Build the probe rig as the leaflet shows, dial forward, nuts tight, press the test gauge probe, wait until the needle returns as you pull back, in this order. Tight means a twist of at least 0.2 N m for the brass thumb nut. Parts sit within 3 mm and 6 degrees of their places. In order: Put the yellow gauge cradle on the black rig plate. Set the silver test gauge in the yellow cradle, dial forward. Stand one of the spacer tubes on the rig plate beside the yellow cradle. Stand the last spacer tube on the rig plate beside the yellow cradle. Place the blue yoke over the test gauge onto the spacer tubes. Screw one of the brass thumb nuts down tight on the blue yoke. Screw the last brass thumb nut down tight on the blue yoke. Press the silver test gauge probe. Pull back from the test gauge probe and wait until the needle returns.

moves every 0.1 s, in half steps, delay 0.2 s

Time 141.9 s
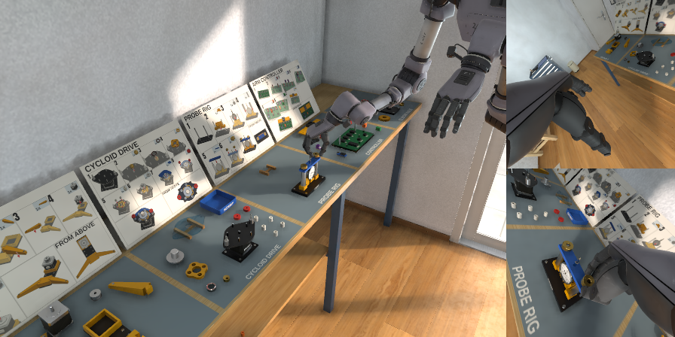C531 R549695595499600495400499506019t515528624i522563625m505562625r488543556l472541551e645640637 L612613485500600500577500563096t515512623i526395624m505394625r484394622l460398603e675627525

R500502500503566499500
R502502501502556501500t500507499i500497500m500498500
R499502502502534501500t500502500i500499500m500499500
R499502504t501500500i500501500m500500499
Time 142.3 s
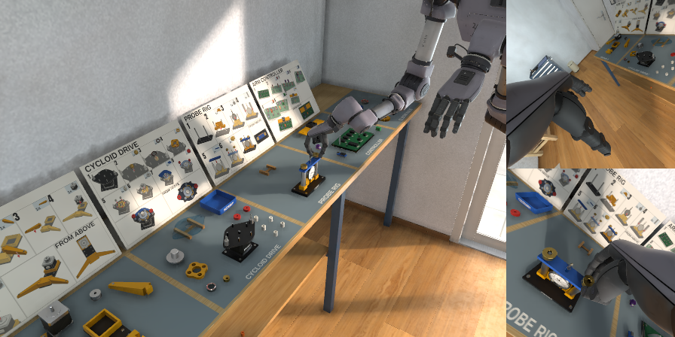C531 R549695595497600496418500558019t514528624i522563625m505562625r488543556l472541551e642641622 L612613485500600500577500563096t515512623i526395624m505394625r484394622l460398603e675627525

R496502507t501500500m500501500
R493502508503500497500t501500500
R489502509503500497500t500500499i500502500m500502500
R489502509503500497500t500500499i500503500m500504500
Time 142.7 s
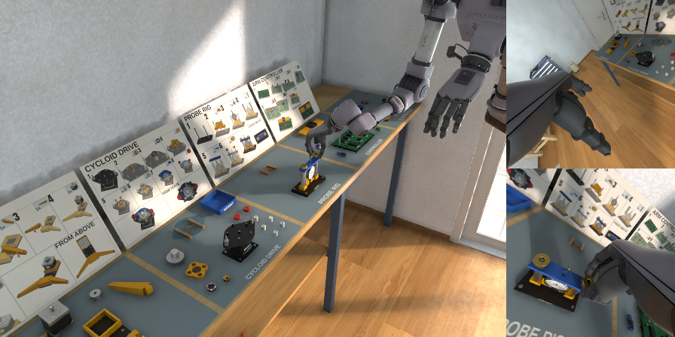C531 R549695596497600497425500566024t515525625i522564625m505563625r488543556l472541551e641641620 L612613485500600500577500563096t515512623i526395624m505394625r484394622l460398603e675627525

R490502509503500497500t500499499i501507500m500508500r500499503l500499502
R489502509t500497499i501510500m500511500r500498506l501498505
R478502509503500499500t501495499i501512500m500512500r500497506l501498506
R468500508t501494499i501512500m500512500r500499506l500498505
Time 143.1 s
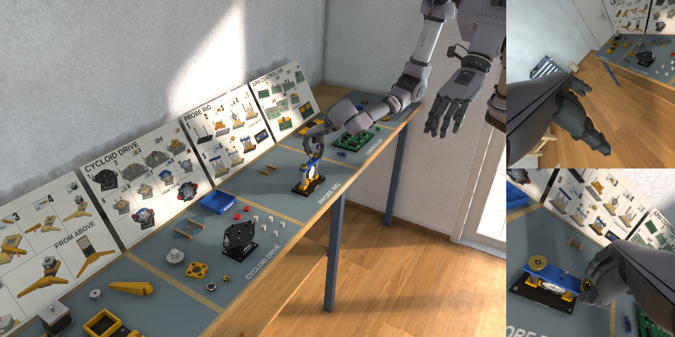C531 R548696597500600499425500566035t514517625i522567625m505567625r488542556l472540551e639640620 L612613485500600500577500563096t515512623i526395624m505394625r484394622l460398603e675627524

R466498508t502496499i501509500m500509500r500500504l500499503
R472498509t502501500r500500503l500500502
R480500516t500504500
R486500523t498507500r500500501l500500501
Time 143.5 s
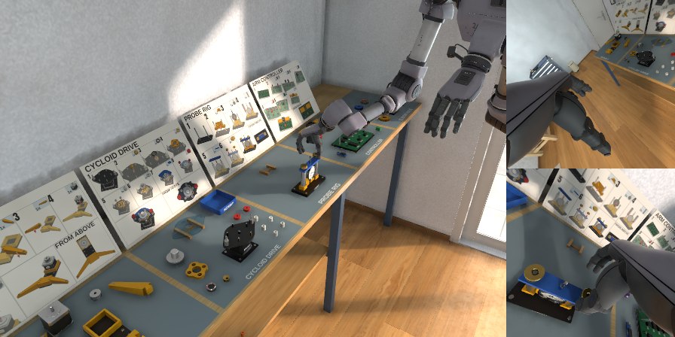C531 R542696598501600499425501566066t517502624i524583625m505583625r489540565l473537558e632639620 L612613484500600500577500563096t515512623i526395624m505394625r484394622l460398603e675627524

R496500526t496508500
R506502527t494509500
R517502525t492507500
R522504522t491507500
